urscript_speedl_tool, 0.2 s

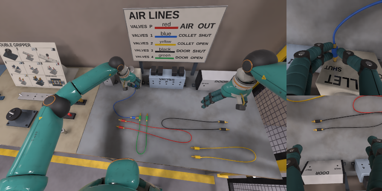R 284 522 264, 0 100 0, -99 0 12, 126, tips 0 -75 146, 12 74 147, -12 74 147. L -107 671 489, 23 96 15, -96 20 20, 6, tips 0 13 145, 12 -10 146, -12 -10 146. Base. Camera 732, -7 85 53, 100 8 0

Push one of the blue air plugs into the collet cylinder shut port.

speedl(in_tool([0.000, 0.000, 0.000, 0.00, 0.00, 0.00]), a=5) # right
rq_move(0) # right
set_thumb([0.000, 0.000, 0.000]) # right
set_index([0.000, 0.000, 0.000]) # right
set_middle([0.000, 0.000, 0.000]) # right
speedl(in_tool([-0.007, 0.002, 0.000, 0.00, 0.00, 0.00]), a=5) # left
rq_move(255) # left
set_thumb([0.000, 0.000, 0.000]) # left
set_index([0.000, 0.000, 0.000]) # left
set_middle([0.000, 0.000, 0.000]) # left
set_base([0.000, 0.000, 0.00])
